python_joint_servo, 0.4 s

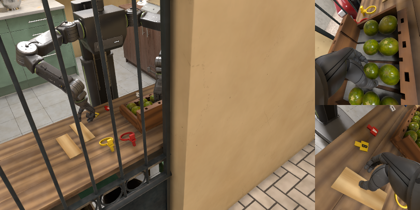R joints 94 64 -117 96 100 -60 -63, 458 -348 38, -1 -43 -91, 1 91 -43, 33, tips 13 16 104, 20 62 105, 5 61 105, -8 34 52, -18 33 47. L joints 91 24 -113 82 89 -39 10, 571 38 60, -9 11 -99, -63 76 14, 37, tips 13 -6 104, 13 -73 106, 5 -37 62, -9 -33 56, -18 -33 50. Torso joints 684. Base. Camera 1519 -639 841, -67 47 -57, 59 80 -3
right.servo_j([1.633, 1.124, -2.048, 1.682, 1.749, -1.044, -1.095])
right.gripper.move(0.033)
right.move_thumb(0.013, 0.016, 0.104)
right.move_index(0.020, 0.062, 0.105)
right.move_middle(0.005, 0.061, 0.105)
right.move_ring(-0.008, 0.034, 0.052)
right.move_little(-0.018, 0.033, 0.047)
left.servo_j([1.588, 0.427, -1.967, 1.438, 1.552, -0.688, 0.172])
left.gripper.move(0.037)
left.move_thumb(0.013, -0.006, 0.104)
left.move_index(0.013, -0.073, 0.106)
left.move_middle(0.005, -0.037, 0.062)
left.move_ring(-0.009, -0.033, 0.056)
left.move_little(-0.018, -0.033, 0.050)
torso.move(0.684)
base.move(0.000, 0.000, 0.000)

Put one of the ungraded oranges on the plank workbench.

right.servo_j([1.661, 1.140, -2.031, 1.701, 1.756, -1.086, -1.088])
right.gripper.move(0.031)
right.move_thumb(0.012, 0.017, 0.104)
right.move_index(0.019, 0.061, 0.106)
right.move_ring(-0.008, 0.034, 0.055)
right.move_little(-0.018, 0.033, 0.048)
left.servo_j([1.577, 0.426, -1.970, 1.433, 1.542, -0.678, 0.173])
left.gripper.move(0.038)
left.move_thumb(0.013, -0.005, 0.104)
left.move_middle(0.005, -0.036, 0.062)
left.move_ring(-0.009, -0.034, 0.056)
left.move_little(-0.018, -0.033, 0.049)
